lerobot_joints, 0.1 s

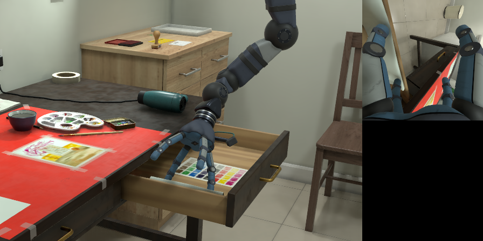R joints -26 -17 72 -47 -19 12, 80 291 750, 0 78 -63, 71 45 55, 150, tips 0 -87 146, 86 0 147, 0 86 147, -92 -3 144. Torso joints 483. Base. Camera -422 1430 1290, 39 -87 -31, -91 -42 4
{"j1.pos": -26.2, "j2.pos": -16.6, "j3.pos": 71.6, "j4.pos": -47.4, "j5.pos": -18.6, "j6.pos": 12.0, "grip.pos": 100, "thumb_x.pos": 0.0, "thumb_y.pos": -87.2, "thumb_z.pos": 146.1, "index_x.pos": 86.2, "index_y.pos": 0.3, "index_z.pos": 146.6, "middle_x.pos": -0.1, "middle_y.pos": 86.0, "middle_z.pos": 146.9, "ring_x.pos": -91.5, "ring_y.pos": -2.8, "ring_z.pos": 144.1, "t1.pos": 483.4, "forward.pos": 0.0, "left.pos": 0.0, "turn_left.pos": 0.0}

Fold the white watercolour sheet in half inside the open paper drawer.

{"j1.pos": -26.3, "j2.pos": -15.7, "j3.pos": 69.9, "j4.pos": -48.0, "j5.pos": -17.3, "j6.pos": 11.6, "grip.pos": 100, "thumb_x.pos": 0.0, "thumb_y.pos": -85.9, "thumb_z.pos": 146.7, "index_x.pos": 86.5, "index_y.pos": 0.3, "index_z.pos": 147.1, "middle_x.pos": 0.3, "middle_y.pos": 86.0, "middle_z.pos": 146.8, "ring_x.pos": -84.8, "ring_y.pos": 0.7, "ring_z.pos": 147.2, "t1.pos": 483.2, "forward.pos": -0.1, "left.pos": 0.1, "turn_left.pos": 0.0}
